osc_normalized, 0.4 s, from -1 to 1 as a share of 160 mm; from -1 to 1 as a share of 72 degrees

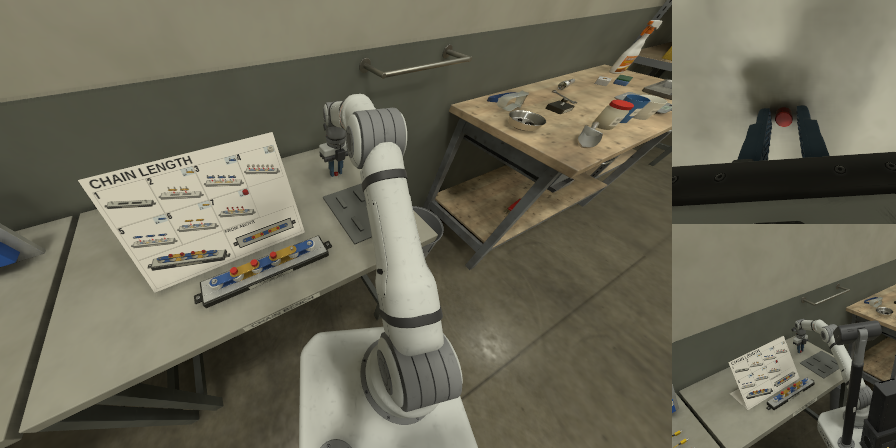R 736 82 875, -1 0 -100, 38 -92 0, 25. Base. Camera 1 144 1434, 64 -5 -77, -8 -100 0

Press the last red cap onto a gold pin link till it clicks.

[0.000, 0.000, -0.006, 0.000, 0.000, 0.000, 0.84, 0.000, 0.000, 0.000]
